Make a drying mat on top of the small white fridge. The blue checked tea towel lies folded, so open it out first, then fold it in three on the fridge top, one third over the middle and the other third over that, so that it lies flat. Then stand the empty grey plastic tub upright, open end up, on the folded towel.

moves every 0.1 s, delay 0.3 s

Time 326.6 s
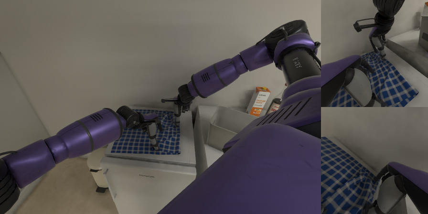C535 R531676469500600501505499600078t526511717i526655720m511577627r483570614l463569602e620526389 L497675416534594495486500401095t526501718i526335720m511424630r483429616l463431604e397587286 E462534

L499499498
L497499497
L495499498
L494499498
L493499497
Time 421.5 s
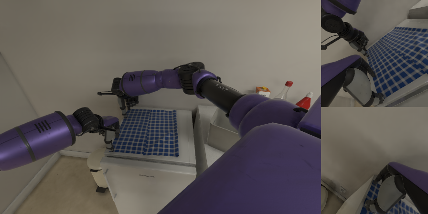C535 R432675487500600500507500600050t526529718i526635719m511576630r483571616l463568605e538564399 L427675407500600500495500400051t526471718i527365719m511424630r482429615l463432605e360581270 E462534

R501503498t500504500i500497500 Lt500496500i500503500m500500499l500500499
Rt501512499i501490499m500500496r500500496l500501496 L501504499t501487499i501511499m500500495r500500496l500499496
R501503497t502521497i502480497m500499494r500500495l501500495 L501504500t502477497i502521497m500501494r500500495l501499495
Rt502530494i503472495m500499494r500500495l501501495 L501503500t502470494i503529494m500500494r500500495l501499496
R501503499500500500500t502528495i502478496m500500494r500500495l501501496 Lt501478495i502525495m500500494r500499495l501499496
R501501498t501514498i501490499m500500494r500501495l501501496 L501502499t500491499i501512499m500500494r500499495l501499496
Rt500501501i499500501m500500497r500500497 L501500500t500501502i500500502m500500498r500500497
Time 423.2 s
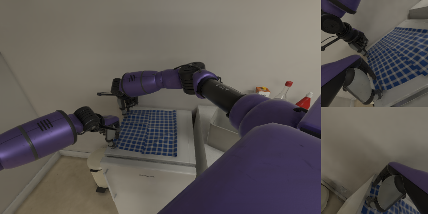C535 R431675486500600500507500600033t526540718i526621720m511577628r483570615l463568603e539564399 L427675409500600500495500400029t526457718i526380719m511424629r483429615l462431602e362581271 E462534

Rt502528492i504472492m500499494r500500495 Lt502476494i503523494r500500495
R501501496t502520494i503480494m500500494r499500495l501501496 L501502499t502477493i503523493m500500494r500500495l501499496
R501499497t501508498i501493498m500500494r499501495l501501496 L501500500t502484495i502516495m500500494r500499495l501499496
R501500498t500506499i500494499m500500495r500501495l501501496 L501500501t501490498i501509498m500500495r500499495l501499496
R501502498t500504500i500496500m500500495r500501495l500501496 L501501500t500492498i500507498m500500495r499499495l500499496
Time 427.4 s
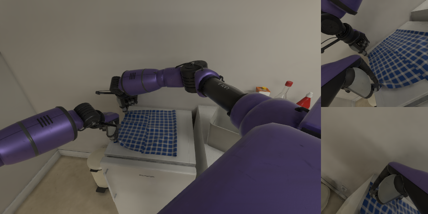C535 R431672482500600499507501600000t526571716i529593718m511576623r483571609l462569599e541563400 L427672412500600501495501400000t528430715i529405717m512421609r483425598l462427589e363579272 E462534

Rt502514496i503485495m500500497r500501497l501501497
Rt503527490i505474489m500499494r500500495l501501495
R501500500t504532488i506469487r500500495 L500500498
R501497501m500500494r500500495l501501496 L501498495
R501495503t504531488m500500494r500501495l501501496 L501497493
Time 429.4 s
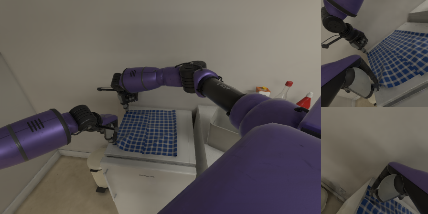C535 R432669489500600499507501600000t526573717i529592720m511579610r483575598l461574589e539563399 L427669404500600502495502400000t528430715i529405717m512421609r483425598l462427589e357578268 E462534

R501496504 L501497493
R501496503 L500497493
R502496503 L500498493
R501496503 L500497494
R501496503501500500500 L501497493
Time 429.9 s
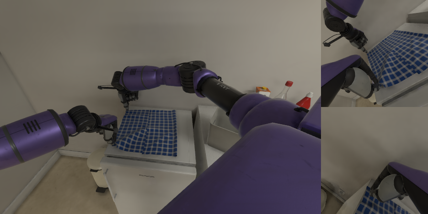C535 R432668492500600499507501600000t526573717i529592720m511579610r483575598l461574589e539563399 L427668401500600502495502400000t528430715i529405717m512421609r483425598l462427589e354577266 E462534

R501497504 L501497493
R501496504 L501497493
R501496503 L500498495
L500498497
L501499498
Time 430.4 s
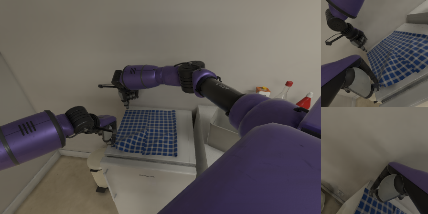C535 R432666495500600499507501600000t526573717i529592720m511579610r483575598l461574589e537563398 L427666398500600502495502400000t528430715i529405717m512421609r483425598l462427589e352576265 E462534

L501499498499501500500
hold
hold
hold
hold
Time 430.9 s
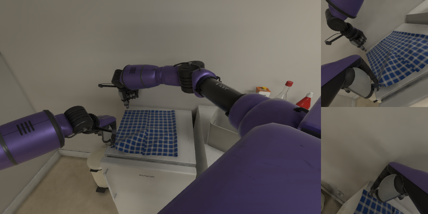C535 R432666496500600500507500600000t526573717i529592720m511579610r483575598l461574589e537563398 L427666397500600500494500400000t528430715i529405717m512421609r483425598l462427589e352576265 E462534

R501498497t504530488i506470487 L501499499
R501498495t503522492i504478491m500499503r500499503l501499502
R500499492t501501498i500500498m500497512r500498506l502496509e481506494
R499500490t501496500i500503500m500499512r500496513l501497509
R498499488501500500500t501486500i499512500m500499507r500498508
R498498487t500493501i499506501m500500504l500500503
R498500486t500488500i498511500m500500504r500500504l500500503
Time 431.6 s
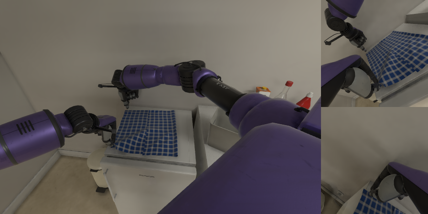C535 R432666494500600500507500600000t526573717i529593719m511577615r483573602l462571593e538561399 L427666397500600500494500400000t528430715i529405717m512421609r483425598l462427589e352576265 E462534

R498502487t500496500i499504500m500500504
R498504487t500489500i499511500m499500504r500500504l501500503
R498504487t500497500i499504500r500500503l501499502
R498504487500500499500t500490500i499511500m500499502
R498504488t500497500i499504500l501499501
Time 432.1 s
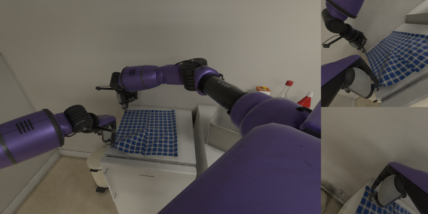C535 R431666488499600502508498600007t526558717i527605719m511577627r483571613l462570601e540560399 L427666397500600500494500400000t528430715i529405717m512421609r483425598l462427589e352575265 E462534

R499506491t500489500i499511500m500499501l501499501
R500507495t500484500i499516500
R501508497t500481500i500519500
R501507497t500488500
R501506498
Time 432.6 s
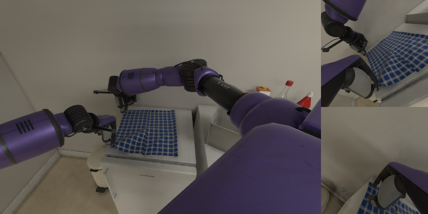C535 R429669482500600503508497600022t526548717i527615719m511576630r483571616l463569604e540562399 L427665397500600500494500400000t528430715i529405717m512421609r483425598l462427589e352575265 E462534

R501504498
R500502498
hold
hold
hold
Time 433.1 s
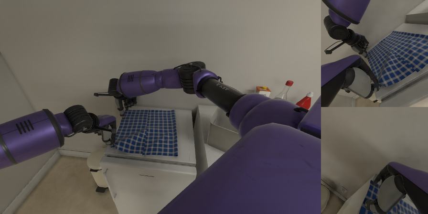C535 R429673482500600502508498600050t526529717i527634719m511576630r483571616l463568604e539564399 L427666397500600500494500400000t528430715i529405717m512421609r483425598l462427589e352576265 E462534

hold
R501499499
R501500499
R502502499e481509493
R502503499
R501502500
R502504499
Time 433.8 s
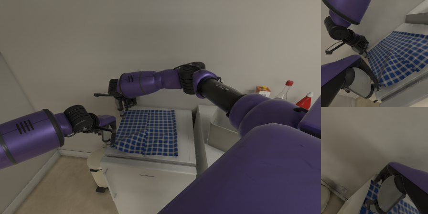C535 R429675482500600502508498600050t526529717i527634719m511576630r483571616l463568604e538565398 L427666397500600500494500400000t528430715i529405717m512421609r483425598l462427589e352576265 E462534

R501499499 L500499499
hold
R501499498
hold
hold
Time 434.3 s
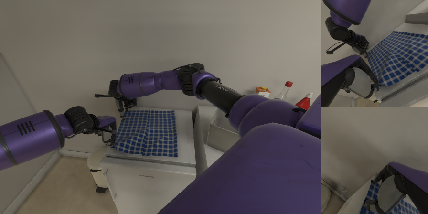C535 R429676482500600501508499600050t526529717i527634719m511576630r483571616l463568604e538566398 L427667397500600500494500400000t528430715i529405717m512421609r483425598l462427589e352576265 E462534

hold
Rt501500501
hold
R501500499
R501501499
R501502498
R501503498
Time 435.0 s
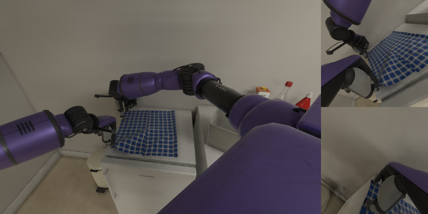C535 R429676482500600502508498600050t526529718i527634719m511576630r483571616l463568604e538566398 L427667398500600500494500400000t528430715i529405717m512421609r483425598l462427589e352576265 E462534

Rt501500499
hold
R501502499
R501502499
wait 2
Rt500502500i500498500m500500499r500500499
R501503498t500506500i500495500m500500496r500500497l500501497
R501503498500500500500t500503500i500498500m500500499r499500500l500501500
Rt501508500i500494500m500500497r500500497l500500498
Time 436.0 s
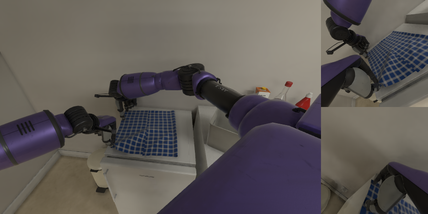C535 R429676482500600501508499600050t526529717i527634719m511576630r483571616l463568604e538566398 L427667398500600500494500400000t528430715i529405717m512421609r483425598l462427589e352576265 E462534

Rt501511499i500491499m500500494r500500495l501501496
R502503498t501509499i501493499
Ri500496500m500500494r500500495l501501496
Rt501504500m500500495r500501495l500501496
Rt500503501m500500495r500501495l500501496
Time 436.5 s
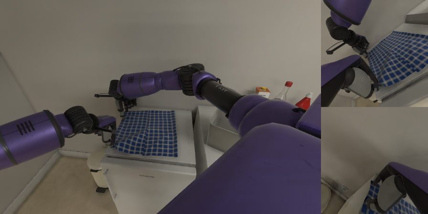C535 R429676482500600500508500600037t526537717i527625719m511576623r483571610l463570600e538566398 L427667398500600501494501400000t528430715i529405717m512421609r483425598l462427589e352576265 E462534

Rm500501498r499502497l500500498
R502503499i500499500m500501502r499501501l500499501
Rt500503500m500500505r500500503l501499503
Rt500502500i499500500m500500504r500499503
R503503498501500500500t500499500i499503500m500500504r500500503l501499503
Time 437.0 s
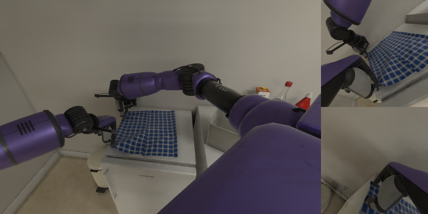C535 R429676482500600500508500600035t526539718i527623719m511577617r482572605l462571595e538566399 L427667398500600501494501400000t528430715i529405717m512421609r483425598l462427589e352576265 E462534

R503503497t500498500i500504500m500500504r500501505l500499506
R503503496i500504500m500502506r500501506l500499507
R502503496t500501500i500500501m500500504r500500504l500500503
R502503497t500502500i500500501m500499505r500498503l501500502
R502504496t501509499i501492499m500499501r500499500l501500499
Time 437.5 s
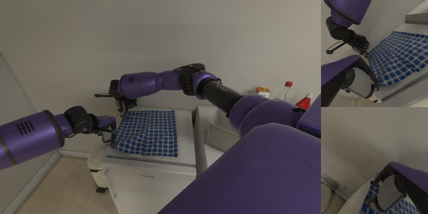C535 R429676481499600500508500600037t526538717i526627719m511577625r483572612l462569603e539566399 L427667398500600501494501400000t528430715i529405717m512421609r483425598l462427589e352576265 E462534

R502504496t501519497i502482497m500500495r500500495l501501496
R503503496t502527494i503474494m500499494
R503503498t502523495i502480495m500500494r500500495l501501496
R503502498t501514497i500490498m500500494r500501495l501501496
R502501497t500500502i499502502m500500495r500501495l501501496
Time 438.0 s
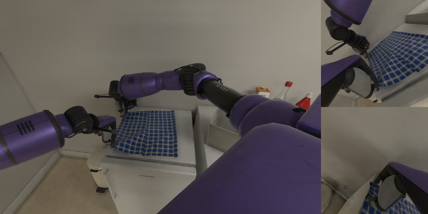C535 R429676480499600500508500600012t527554715i529609716m511576623r483571610l463570600e540566399 L427667398500600501494501400000t528430715i529405717m512421609r483425598l462427589e352576265 E462534

R502500497t499496503m500500495r499501495l500501496
R502502497t499495503i499505503m500500495r499501495l500501496 L501499499
R502503497t499495502i498504502m500501495r499501495l500501496
Rt499494502i498504502m500502497l500501496
Rt499495502m500502500r500502499l500500499
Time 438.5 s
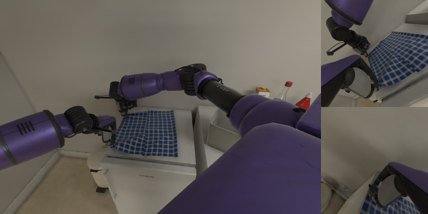C535 R430677479499600501508499600000t528566714i529603716m512576615r483572604l463571594e540566399 L427667398500600501494501400000t528430715i529405717m512421609r483425598l462427589e352576265 E462534

R502504498t499495502i499505502m500500503r500501502l501499502
Rt499495502m499499506r500500504l501498504
Rm499499507r500499505l501498505
Rm500500507r500499505l501499505
Rm500500506r500499505l501499504
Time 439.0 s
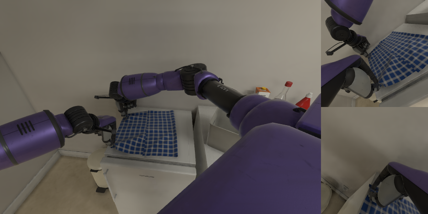C535 R430676479499600501508499600002t527563716i528605718m512577615r483573602l462571593e541566399 L427667398500600501494501400000t528430715i529405717m512421609r483425598l462427589e352576265 E462534

Rt500496501
R502504498t500494501i499505501m499500504r500499503l501499503
Rt500491501i499506501m500500504r500500504l500500503
R502503498t500489501i499507501m500500504r500498505l500500503
Rt500491501i499506501m500500504r500500504l500500503
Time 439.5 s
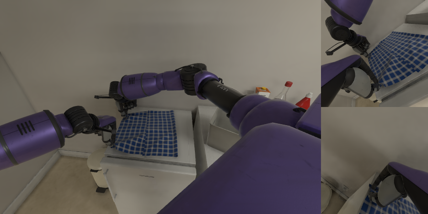C535 R430676479499600501508499600002t527562716i528605718m511576623r483571609l463569599e541566399 L427667398500600501494501400000t528430715i529405717m512421609r483425598l462427589e352576265 E462534

Rt500492502i499506501m499501504r500500503
R502503499t500497501i499504501l501499502
Rt500507499i500494499m500500499r500500498l501500499
R502503498t501516496i502484496m500499494r500500495l501501496
Rt502523494i503477493r500500495
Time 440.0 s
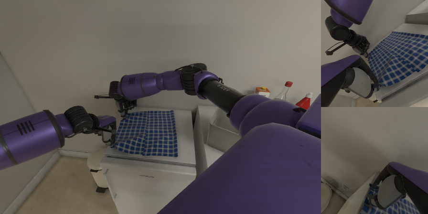C535 R430676479499600501508499600016t526552717i527612719m511576630r483571615l463569604e541566399 L427667398500600500494500400000t528430715i529405717m512421609r483425598l462427589e352576265 E462534

Rt502520494i503480493m500500494r500500495l501501496
R501500499t501516495i502485495m500500494r500500495l501501496
R501501499m500500495r500501495l501501496
Rt501513496i502487496m500500495r500501495l500501496
R501502498t500509498i501491498m500500495r499501495l500501496
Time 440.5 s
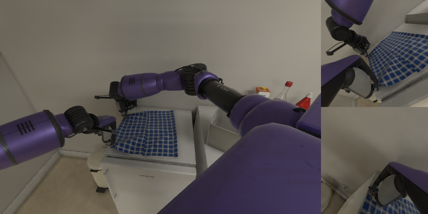C535 R430677479500600501508499600000t528570713i529596715m511576621r483571608l464570598e541566399 L427667398500600500494500400000t528430715i529405717m512421609r483425598l462427589e352576265 E462534

Rt500504500i501496500m500500495r499501495l500501496
Rm500501495r499501495l500501496
Rt499503500i500497500m500501496r500502497l500501497
Rt499505499i500495499m500502497r500503498
Rt500511497i501489497
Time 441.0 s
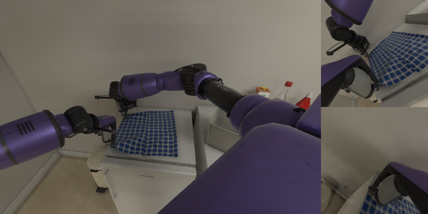C535 R430677479500600501508499600000t528569715i529596717m511577613r483572600l462572591e541566399 L427667398500600500494501400000t528430715i529405717m512421609r483425598l462427589e352576265 E462534

Rt501516495i503485495m500501500
R502503498t502523492i504478491
Rt502524491i504477491r499501499
Rt502524491i504476490m500500499
hold
R501502498t502525491
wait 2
R502503498
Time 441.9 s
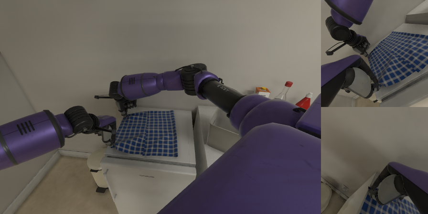C535 R430677479499600501508499600000t528570716i529595718m512579610r482575598l462573589e541566399 L427667398500600500494500400000t528430715i529405717m512421609r483425598l462427589e352576265 E462534

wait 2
R502500499 L502499499
R503497499499500499500 L503499500
R505492500499499499500 L504497500500499500500
R506487500i504475490 L506496501
R507482500500499501500 L508494501500499500500
R508481499499499501500 L510493501500499501500
R512481501499498501500t502526490 L512491501500499502500
